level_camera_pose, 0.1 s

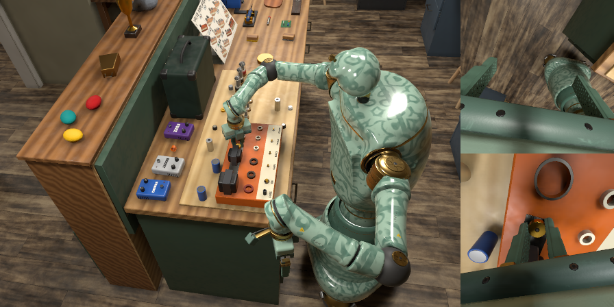R -66 1194 1158, 0 100 1, 94 0 33, 22. L 60 1036 564, 0 100 0, -10 0 100, 110. Base. Camera 2079, -6 73 68, 100 8 0
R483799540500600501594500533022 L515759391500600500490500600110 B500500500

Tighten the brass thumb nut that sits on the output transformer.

R484799539500600501598500481012
